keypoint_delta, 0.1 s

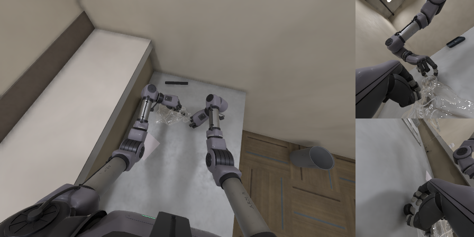R 119 781 274, -27 94 20, -72 -6 -69, 33, tips 16 25 124, 23 72 125, 5 72 125, -11 40 65, -27 38 59. L 1 716 338, 41 91 -6, -90 42 14, 0, tips 15 -36 124, 21 -49 125, 5 -46 125, -12 -43 56, -28 -40 51. Base. Camera 810, 0 93 36, 100 0 0

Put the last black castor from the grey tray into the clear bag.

R500509500503501503497500497t500497500i500500500m500501500r500500501l500500501 L500500500t502482493i499510496m500507496r500500500l500501501 B500500500
